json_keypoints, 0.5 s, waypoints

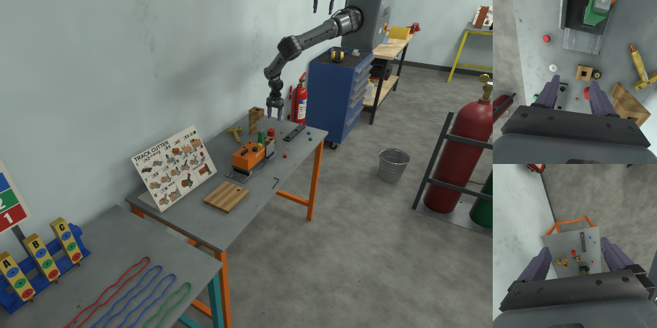R 340 -218 728, 0 0 -100, -100 0 0, 94. L 346 375 224, 0 0 -100, 100 0 0, 57. Base. Camera -467 1916 1079, 45 -68 -57, -84 -55 -1
{"right": {"points": [340.0, -218.1, 847.7, 397.3, -218.4, 727.8, 283.3, -218.2, 727.5]}, "left": {"points": [345.6, 374.8, 343.7, 383.9, 375.1, 223.7, 307.1, 375.4, 223.7]}, "base": [0.0, 0.0, 0.000]}

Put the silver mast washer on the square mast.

{"right": {"points": [340.0, -218.3, 847.7, 397.3, -218.5, 727.8, 283.3, -218.3, 727.5]}, "left": {"points": [321.7, 197.2, 251.0, 359.6, 197.1, 130.8, 283.0, 198.3, 131.1]}, "base": [0.2, 0.0, 0.000]}
